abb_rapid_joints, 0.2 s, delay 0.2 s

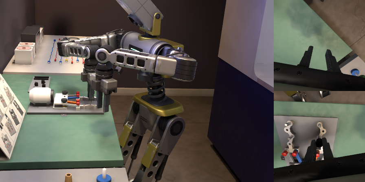R joints 81 18 -81 114 -95 99 103, 334 -13 970, 0 0 -100, 15 99 0, 17. L joints 106 58 -98 108 -80 93 -126, 420 260 1032, 0 0 -100, -9 100 0, 35. Torso joints 424. Base. Camera 1033 1367 1547, -54 -78 -33, -83 55 7
T_ROB_R: MoveAbsJ [80.9,18.5,-80.9,113.9,-95.4,99.3,103.0], vmax, fine, tool0;
T_ROB_R: g_MoveTo 16.8;
T_ROB_L: MoveAbsJ [106.2,58.4,-98.1,107.9,-80.1,92.7,-125.9], vmax, fine, tool0;
T_ROB_L: g_MoveTo 35.2;
Set_torso [423.9];
Set_base [0.0,0.0,0.0];

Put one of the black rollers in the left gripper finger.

T_ROB_R: MoveAbsJ [80.1,18.5,-81.7,113.9,-96.5,98.6,102.8], vmax, fine, tool0;
T_ROB_R: g_MoveTo 8.2;
Set_base [-0.1,0.0,0.0];
